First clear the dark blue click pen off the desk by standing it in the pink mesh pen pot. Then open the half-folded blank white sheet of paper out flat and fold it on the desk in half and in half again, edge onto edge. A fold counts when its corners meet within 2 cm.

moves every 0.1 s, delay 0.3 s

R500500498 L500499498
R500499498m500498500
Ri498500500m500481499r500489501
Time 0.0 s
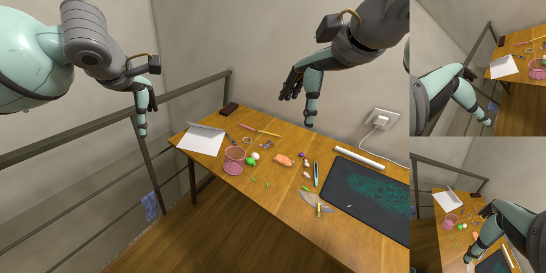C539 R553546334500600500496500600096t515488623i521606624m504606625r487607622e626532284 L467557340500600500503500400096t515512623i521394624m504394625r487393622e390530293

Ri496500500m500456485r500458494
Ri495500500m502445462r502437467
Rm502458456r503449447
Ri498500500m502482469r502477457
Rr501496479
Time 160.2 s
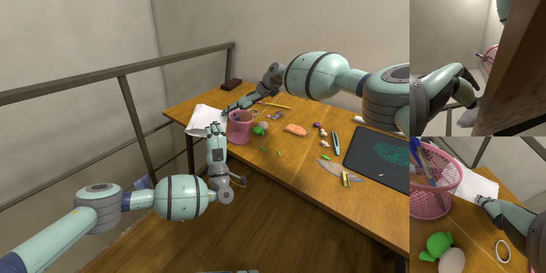C539 R546596397511599495411512544029t555604574i527643597m505653602r483645597e586530313 L512586370487503599503600498010t515471625i515435625m506456574r490460566e440591299

L501497506489513501500
L500498506489514502500e477485505
L500497506488513502500e477483505
L500498505487512502500e480483504
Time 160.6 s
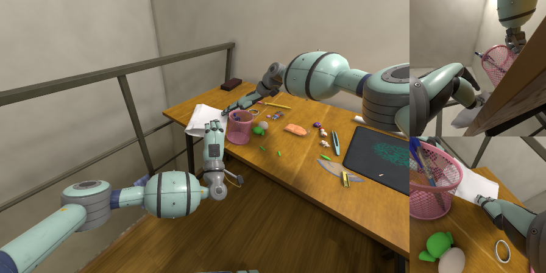C539 R546596397511599495411512544029t555604574i527643597m504653602r483645597e586530313 L513585372501514599500599486010t515471625i515435625m506457574r490460566e431588300

L500498505486511502500
L500498504488509502500
L500498503492506502500
L500499501495504501500
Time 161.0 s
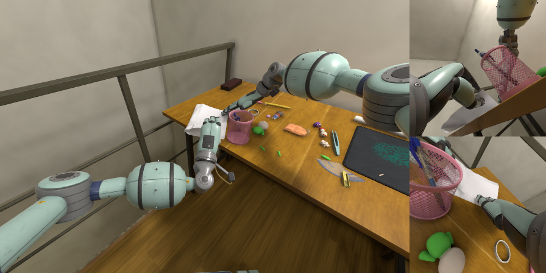C539 R546596397511599495411512544029t555604574i527643597m504653602r483645597e586530313 L514585374518532593493595469010t515471625i515435625m506457574r490460566e422581302

hold
hold
hold
hold
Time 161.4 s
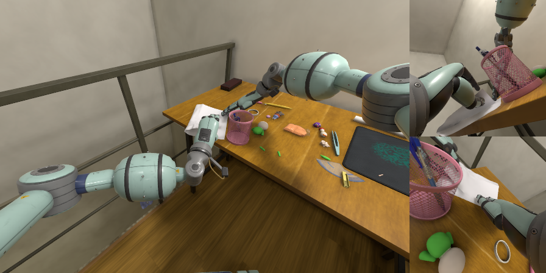C539 R546597397511599495411512544029t555604574i527643597m504653602r483645597e586530313 L514585375525542587489591460010t515471625i515435625m506457574r490460566e419578302

hold
Rm500490511 L500501500
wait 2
Rm500490510
hold
Lt500498500i500501500
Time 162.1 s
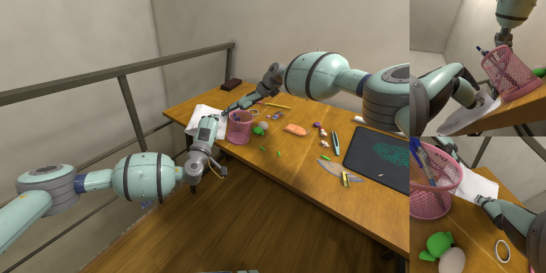C538 R546596397510599495411512544029t555604574i527643597m504653603r483645597e587530313 L514585375525542587489591459010t515471625i515435625m506457574r490460566e419578302

Lt500494500i500505500
Rm500490509
Lt500495500i500505500
L500500500t500495500i501505500
Lt500495500i501505500
Lt500495500i501505500
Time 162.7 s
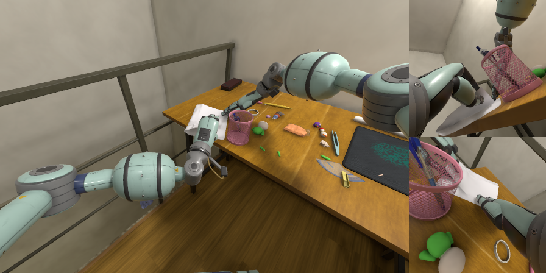C539 R546597397511599495411512544029t555604574i527643597m504653602r483645597e586530313 L514585375525542587489591459002t515465625i516440626m506457574r490460566e419578302

Lt500495500i500505500
Lt500494500i500505500
Lt500494500i501506499
L501500499t500493499i501507498
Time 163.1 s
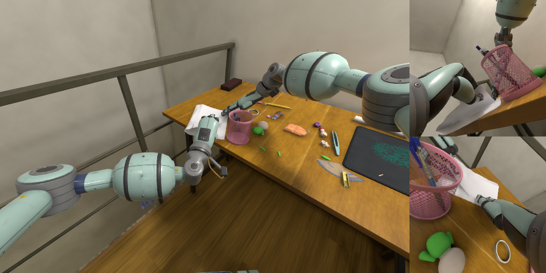C539 R546597397511599495411512544029t555604574i527643597m504653602r483645597e586530313 L514585375525542587489591459000t515460625i516445626m506457574r490460566e419578302

L501501499t500494498i501507498r500500499
Lt501488496i502513496m500500497r500500497
L500501500
Rm500490511 L500501500m500500497r500500497
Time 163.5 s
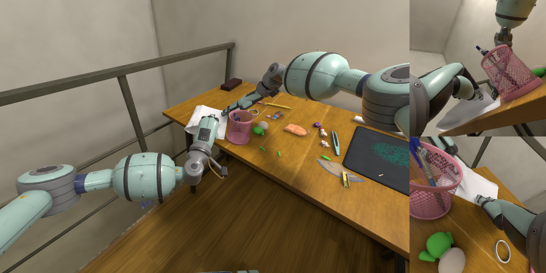C539 R546597397511599495411512544029t555604574i527643597m504653602r483645597e586530313 L514586375525542587489591459000t515459626i516446626m506457574r490460566e419578302

Lm500500497r500500497
Lm500500497
Lm500500497r500500497
Lm500500497r500499497
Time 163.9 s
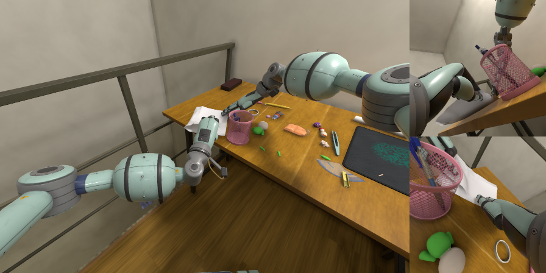C538 R546597397511599495411512544029t555604574i527643597m504654602r483645597e586530313 L514586375525542587489591459000t513460626i517448626m506457570r490460562e419579302

L501500499m500500497
Lr500499498
Rm500490510 Lm500499498r500499499
Lr500499499
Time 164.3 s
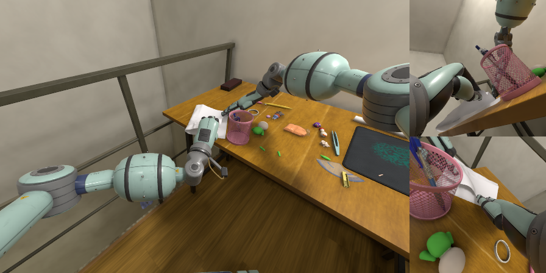C538 R546596397511599495411512544029t555604574i527643597m504653602r483645597e586530313 L514586375525542587489591459000t511460625i517449626m506457566r490459559e419579302

hold
Rm500490509
hold
hold
hold
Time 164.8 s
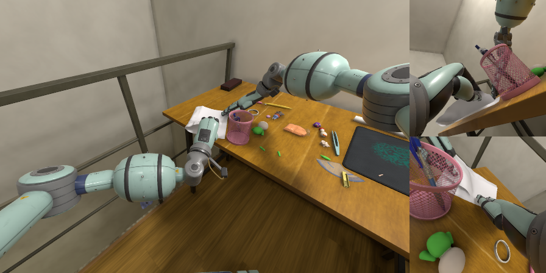C538 R546596397511599495411512544029t555604574i527643597m504653602r483645597e586530313 L514586375525542587489591459000t510459625i517449626m506456564r490458557e419579302

hold
L499500500
L499500500500501501500t505489497i501509497
R502505496 L498500500500502501500m500500501
R501505496498501496500 L497500500500503500500r500500501
R501505496498502496500 L495501500500503500500
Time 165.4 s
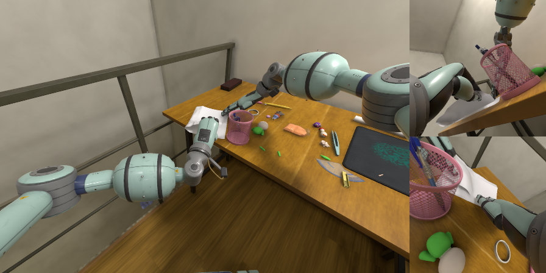C539 R546597397511599495411512544029t555604574i527643597m504653602r483645597e586530313 L513586376525542587488591459000t510459625i517449626m506456564r490458557e418578302

R501505495 L495501500500504500500
R501505496498502497500 L493501501500505500500
R501505496498503497500 L491501502500507500500
R501505496497503496500m499492509 L489501502500508500500
